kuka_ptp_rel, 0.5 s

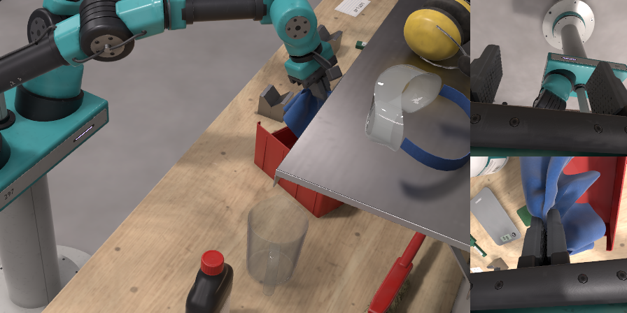R joints -38 63 37 -21 67 61, 774 186 1158, 38 21 -90, -30 -90 -33, 3. L joints -17 3 102 -19 81 21, 463 295 1245, 0 0 -100, 0 -100 0, 94. Camera 1182 -1030 2061, -33 68 -66, 86 50 8

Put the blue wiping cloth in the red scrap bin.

R: PTP_REL {A1 0.83, A2 2.30, A3 0.80, A4 0.33, A5 0.69, A6 0.29}
R: GRIP(1.1)
